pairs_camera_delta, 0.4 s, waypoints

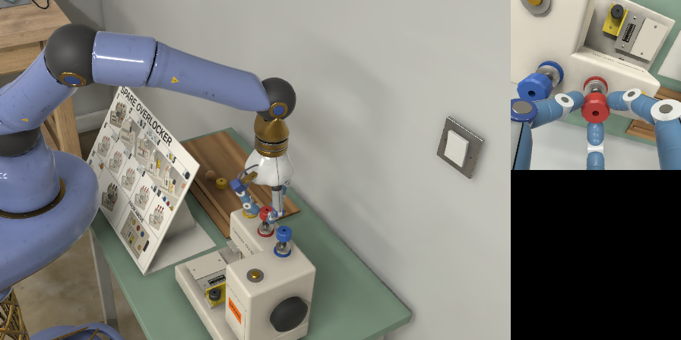R 23 79 1166, -4 79 61, -34 -58 74, 28, tips 0 -22 145, 18 11 145, -19 10 144. Base. Camera 1037, 4 -79 -61

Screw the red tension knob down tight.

position x=+0 y=+1 z=-1 rotation rx=+1.6 ry=-31.1 rz=-23.8 grip=+10 thumb thumb_x=+0 thumb_y=-4 thumb_z=+2 index index_x=+5 index_y=+3 index_z=+2 middle middle_x=-4 middle_y=+3 middle_z=+2
